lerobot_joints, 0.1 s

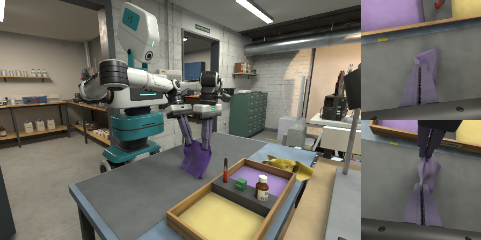R joints 102 9 -96 114 -106 90 105, 420 10 120, 45 -4 -89, 0 -100 5, 3. L joints 95 12 -88 75 95 -92 -116, 506 11 122, 0 -5 -100, -1 -100 5, 3. Torso joints 366. Base. Camera 892 -532 364, -68 70 -20, 72 70 -1
{"right_j1.pos": 102.2, "right_j2.pos": 9.3, "right_j3.pos": -96.5, "right_j4.pos": 114.0, "right_j5.pos": -106.2, "right_j6.pos": 90.5, "right_j7.pos": 104.7, "right_grip.pos": 3, "left_j1.pos": 94.7, "left_j2.pos": 11.5, "left_j3.pos": -87.8, "left_j4.pos": 75.3, "left_j5.pos": 94.8, "left_j6.pos": -91.6, "left_j7.pos": -116.3, "left_grip.pos": 3, "t1.pos": 366.3, "forward.pos": 0.0, "left.pos": 0.0, "turn_left.pos": 0.0}

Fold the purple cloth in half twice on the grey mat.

{"right_j1.pos": 101.6, "right_j2.pos": 6.0, "right_j3.pos": -96.7, "right_j4.pos": 111.0, "right_j5.pos": -106.3, "right_j6.pos": 90.8, "right_j7.pos": 105.0, "right_grip.pos": 4, "left_j1.pos": 94.0, "left_j2.pos": 14.6, "left_j3.pos": -87.5, "left_j4.pos": 77.8, "left_j5.pos": 94.5, "left_j6.pos": -91.2, "left_j7.pos": -116.8, "left_grip.pos": 3, "t1.pos": 366.4, "forward.pos": -0.1, "left.pos": 0.0, "turn_left.pos": 0.0}
